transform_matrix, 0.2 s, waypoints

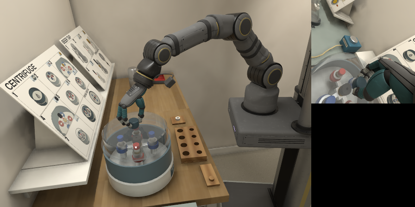R 519 363 206, 1 -1 -100, 79 61 0, 23, tips 12 20 104, 20 55 105, 4 57 105. Base. Camera 339 905 563, 17 -87 -47, -99 -15 -9
matrix: -0.611 0.792 0.009 0.519 0.792 0.611 -0.008 0.363 -0.012 0.002 -1.000 0.206; gripper: 0.023; thumb: 0.012 0.020 0.104; index: 0.020 0.055 0.105; middle: 0.004 0.057 0.105
base: 0.000 0.000 0.000

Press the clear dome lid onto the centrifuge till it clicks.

matrix: -0.611 0.792 0.019 0.517 0.791 0.611 -0.017 0.363 -0.025 0.005 -1.000 0.200; gripper: 0.010; thumb: 0.015 0.049 0.094; index: 0.018 0.041 0.101; middle: 0.005 0.043 0.099
